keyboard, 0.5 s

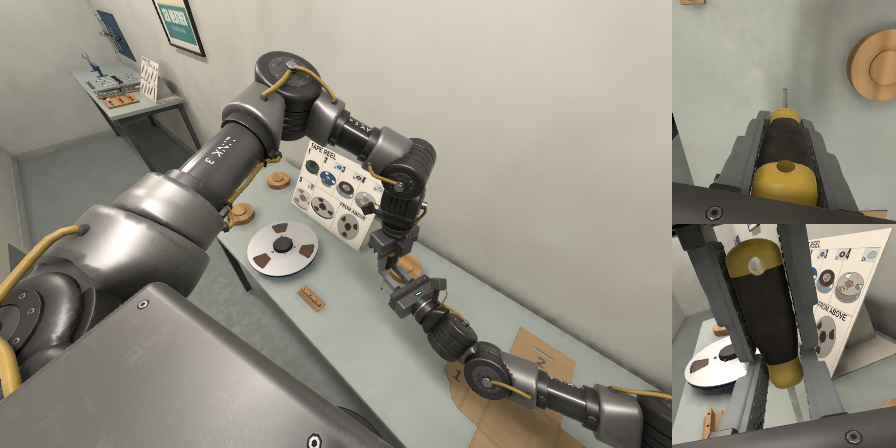R 139 541 355, -50 9 86, 87 0 50, 27. L 136 515 359, 1 100 -2, 87 0 50, 33. Base. Head 30 46. Camera 752, 0 72 69, 100 0 0

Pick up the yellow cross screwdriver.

R> r1 z28 L> s1 x33
